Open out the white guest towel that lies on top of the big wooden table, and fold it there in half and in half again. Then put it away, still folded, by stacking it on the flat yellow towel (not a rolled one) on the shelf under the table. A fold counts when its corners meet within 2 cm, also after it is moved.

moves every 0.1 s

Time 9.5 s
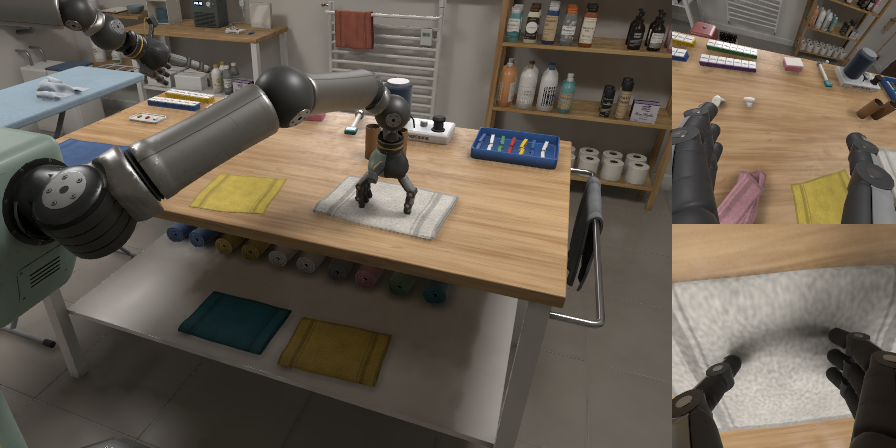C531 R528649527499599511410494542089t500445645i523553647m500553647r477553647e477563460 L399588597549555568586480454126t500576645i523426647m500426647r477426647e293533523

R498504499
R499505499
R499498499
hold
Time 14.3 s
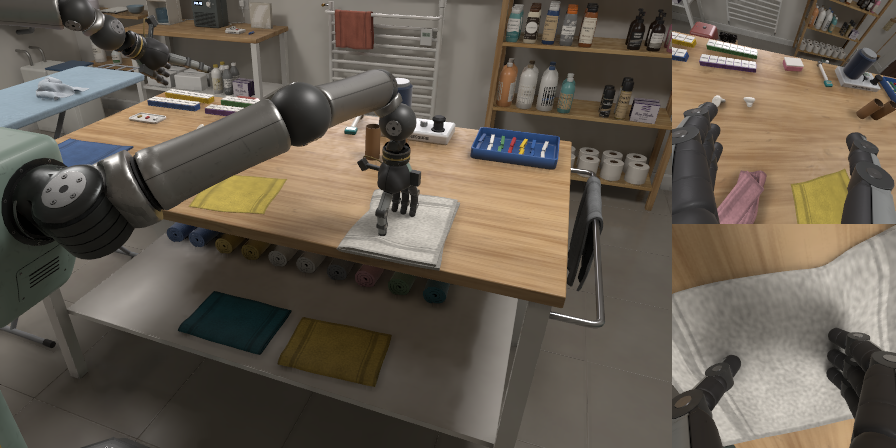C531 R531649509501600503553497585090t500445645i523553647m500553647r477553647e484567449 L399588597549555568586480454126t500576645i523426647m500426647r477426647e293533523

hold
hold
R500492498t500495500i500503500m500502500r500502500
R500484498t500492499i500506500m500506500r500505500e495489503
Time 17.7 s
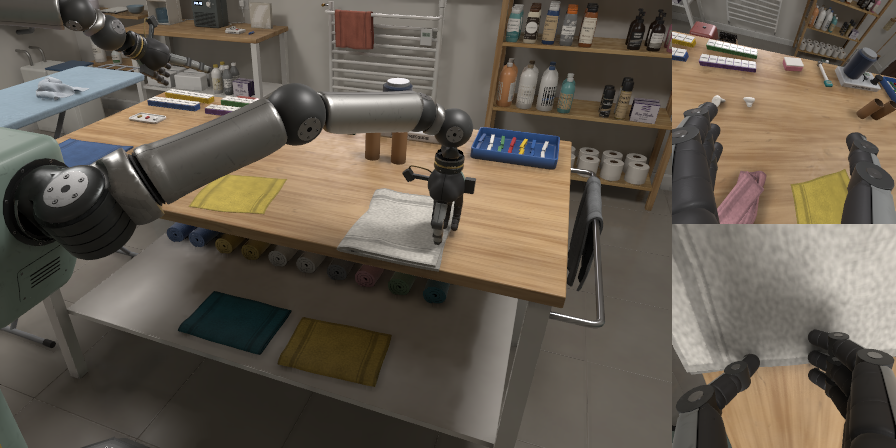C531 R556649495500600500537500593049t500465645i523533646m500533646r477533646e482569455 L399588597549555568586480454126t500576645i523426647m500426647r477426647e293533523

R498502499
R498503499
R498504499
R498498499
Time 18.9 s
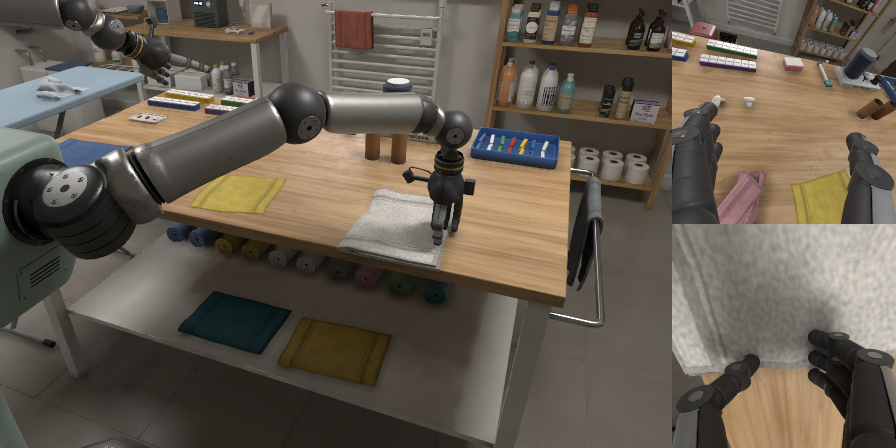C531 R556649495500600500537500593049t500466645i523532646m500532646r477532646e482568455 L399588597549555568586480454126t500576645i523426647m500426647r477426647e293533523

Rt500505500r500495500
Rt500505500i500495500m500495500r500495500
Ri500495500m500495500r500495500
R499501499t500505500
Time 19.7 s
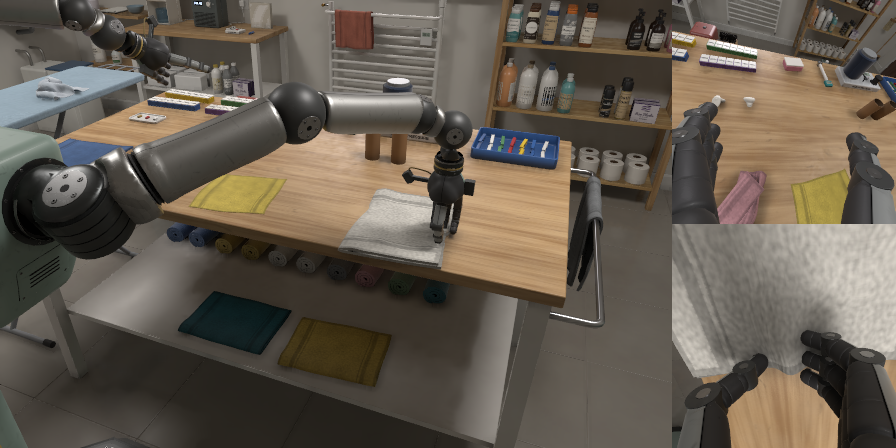C531 R556650495500600500537500593029t500477643i523524646m500524646r477522646e482568455 L399588597549555568586480454126t500576645i523426647m500426647r477426647e293533523

Rt500515495i500491498m500491498r500491498
R498500499t500507499m500495500r500495500
Rt500499502i500498501m500498501r500499501
Rt500496503m500500501
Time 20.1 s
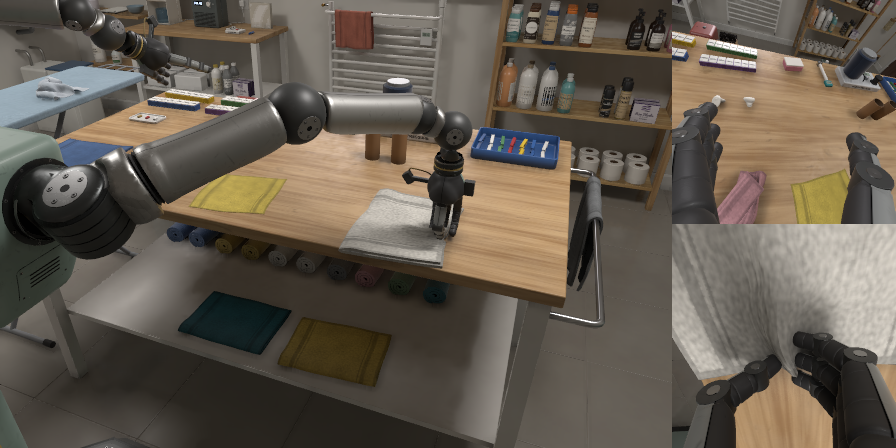C531 R556650495500600500537500593011t500488641i523517645m500516645r477514645e482568455 L399588597549555568586480454126t500576645i523426647m500426647r477426647e293533523

Rt500495503m500500501r500501501
Ri500500501r500501501
Rt500496502
hold
R499496499t500496502i500502501m500502501r500502501
R499491499t500491502i500507501m500507501r500508501
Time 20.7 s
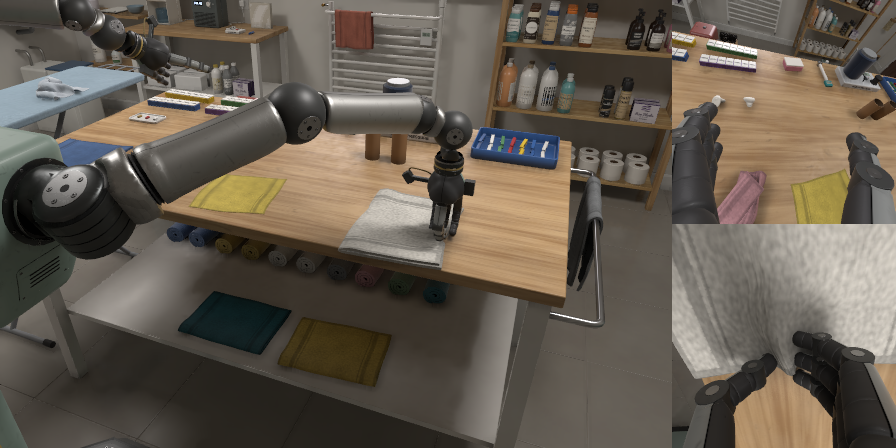C531 R556649495500600500537500593015t500483644i523517646m500517646r477516646e482568455 L399588597549555568586480454126t500576645i523426647m500426647r477426647e293533523

R498485499t500486501i500512501m500513501r500513501
R498479499t500486500i500512500m500513500r500513500
R498483500500495500500t500490500i500508500r500509500
R498492500500488500500m500504500
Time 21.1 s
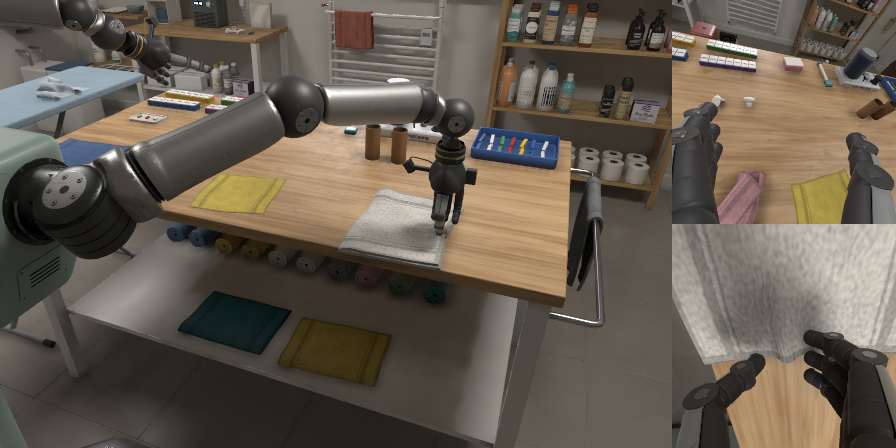C531 R556643495500600500534500594042t500470645i523529647m500530646r477529647e481565455 L399588597549555568586480454126t500576645i523426647m500426647r477426647e293533523

R498498499501479500500
R498499500501470500500
R498500499501464500500
R497499500501462500500
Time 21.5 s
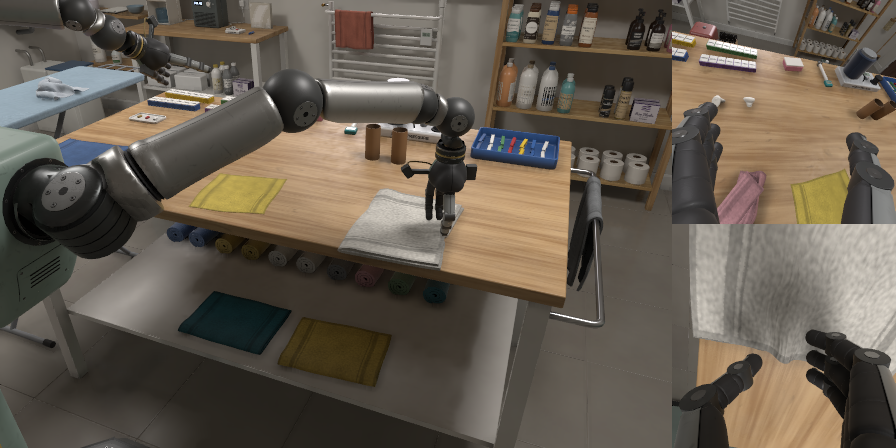C531 R556643496499600501491499600045t500468645i523530647m500531647r477531647e481562453 L399588597549555568586480454126t500576645i523426647m500426647r477426647e293533523

R497499499501462501500
R498499500501461501500
R498500500501461500500
R498500500501462500500
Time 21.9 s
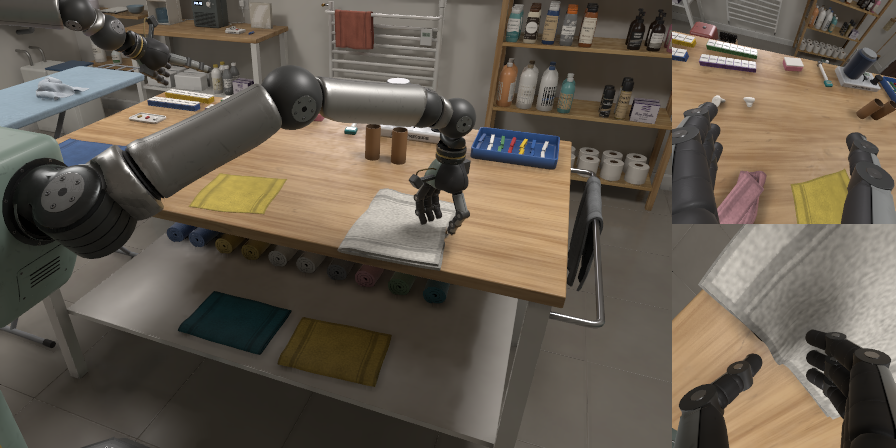C531 R556643496498600501437498578045t500468645i523530647m500531647r477531647e480561452 L399588597549555568586480454126t500576645i523426647m500426647r477426647e293533523

R498499499501464501500
R498499499501467501500
R498503500501476500500
R498508500501488500500
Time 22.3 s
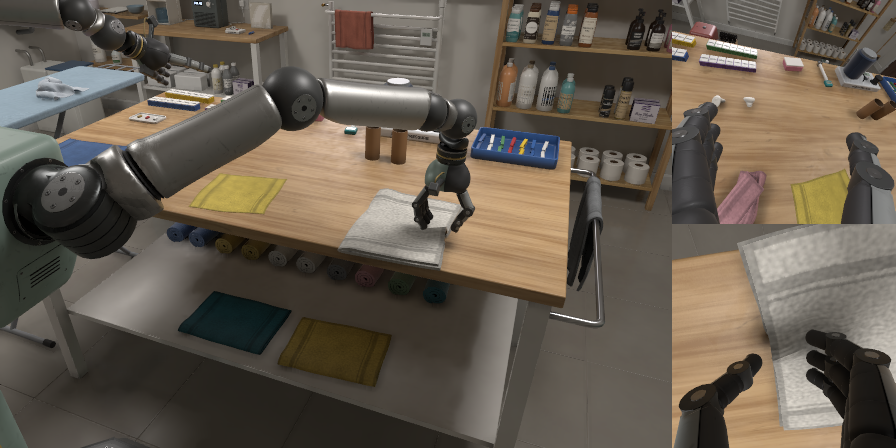C531 R556644496496600501408496540045t500468645i523530647m500531647r477531647e481561452 L399588597549555568586480454126t500576645i523426647m500426647r477426647e293533523

R498508500
R498503499500500500500
hold
hold
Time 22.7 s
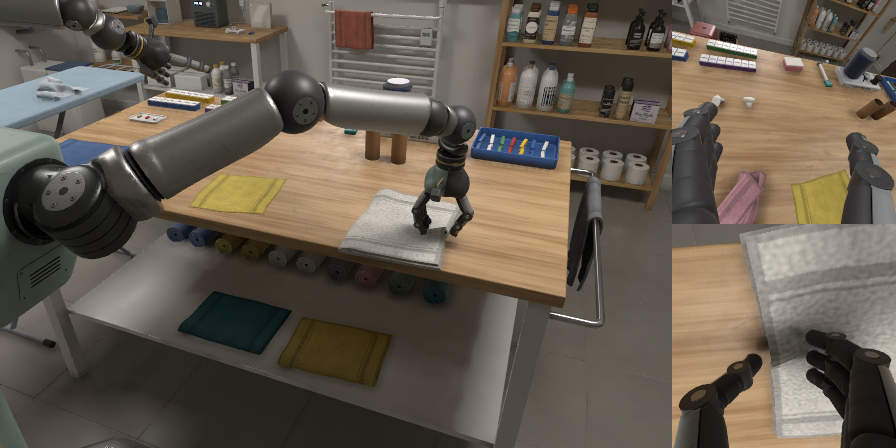C531 R555647496496600501407496536045t500468645i523530647m500531647r477531647e481562452 L399588597549555568586480454126t500576645i523426647m500426647r477426647e293533523

hold
hold
R498500499500500499500
R498502500500500498500
R497503500499500498500
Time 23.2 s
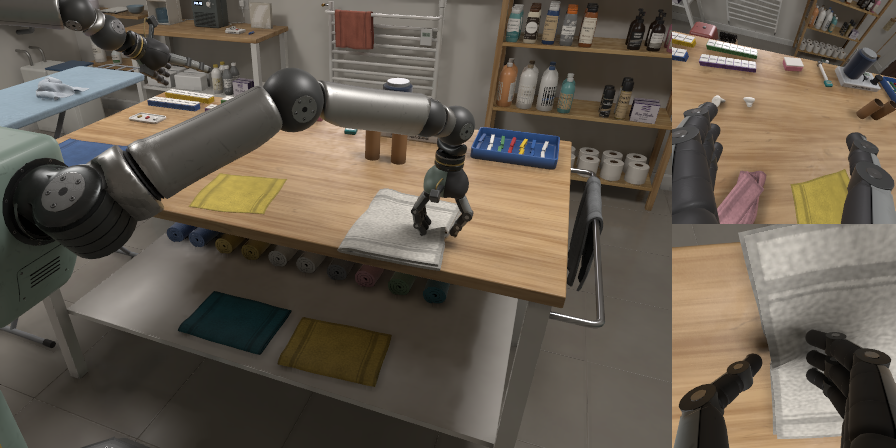C531 R555647496497600501407497536045t500468645i523530647m500531647r477531647e481562452 L399588597549555568586480454126t500576645i523426647m500426647r477426647e293533523

R498503500
R498504500
R498504500
R498503499
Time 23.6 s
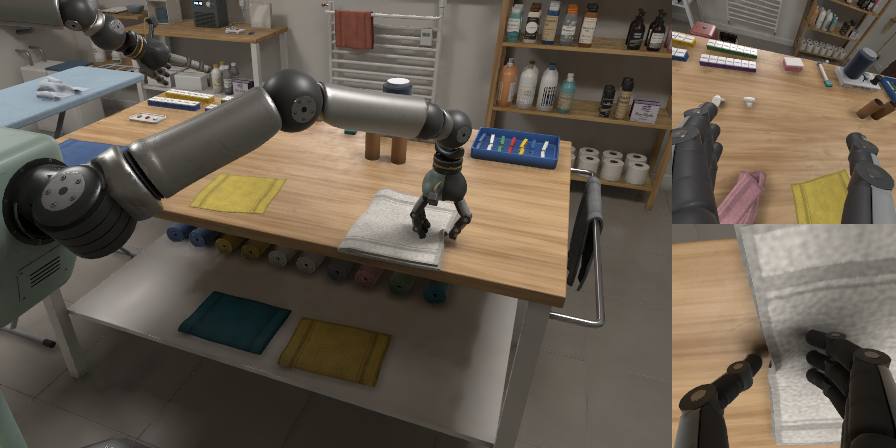C531 R555649497498600501407498536045t500468645i523530646m500531647r477531647e481562453 L399588597549555568586480454126t500576645i523426647m500426647r477426647e293533523

R498503499
R498498499
hold
Ri500502500r500501500
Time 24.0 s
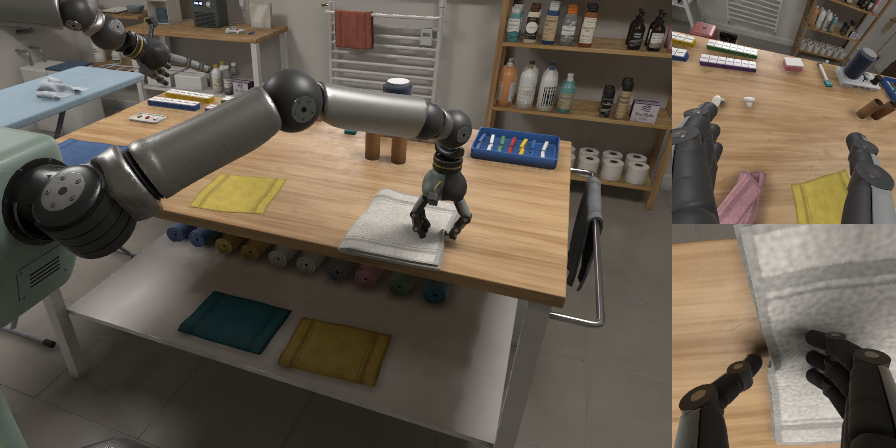C531 R555649496498600501407498536045t500468645i523530646m500531646r477530647e481562453 L399588597549555568586480454126t500576645i523426647m500426647r477426647e293533523

Rr500501500
hold
hold
R498500500t500503500i500497500m500497500r500497500
R497500500t500505500i500496500m500495500r500495500
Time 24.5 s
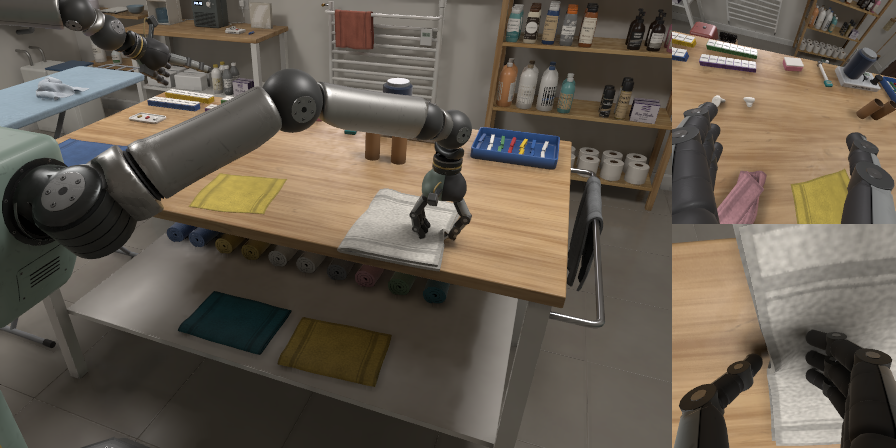C531 R555649497498600501407498536043t500469645i523530646m500530646r477529646e481562453 L399588597549555568586480454126t500576645i523426647m500426647r477426647e293533523

R496499500i500496500
R496499500t500505500i500496500m500495500r500495500
R496500501t500505500i500496500m500495500r500496500
R496500501i500496500m500495500r500496500
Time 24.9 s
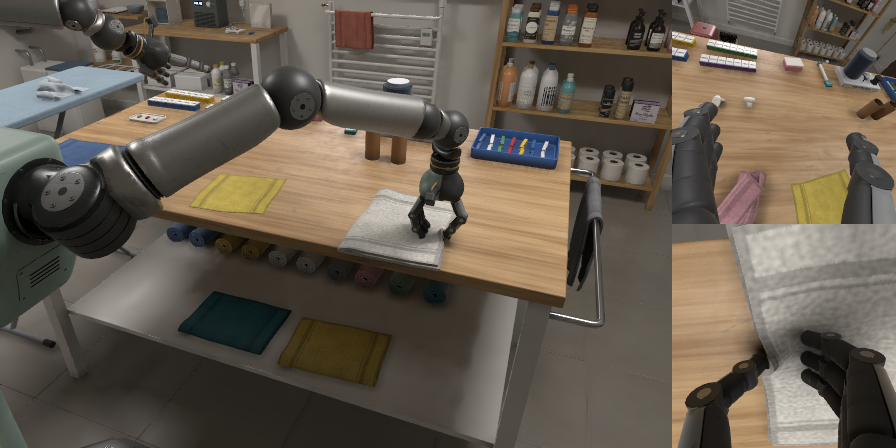C531 R553649497498600501407498536032t500474645i523525646m500524646r477524646e480561453 L399588597549555568586480454126t500576645i523426647m500426647r477426647e293533523

R496499500t500504500i500496500m500495500r500496500
R496499501500500499500t500504500i500496500m500495500r500496500
R497499502499500495500t500504500m500495500r500496500e496496504
R496498502497500490500t500504500i500497500m500495500r500496500e494492505
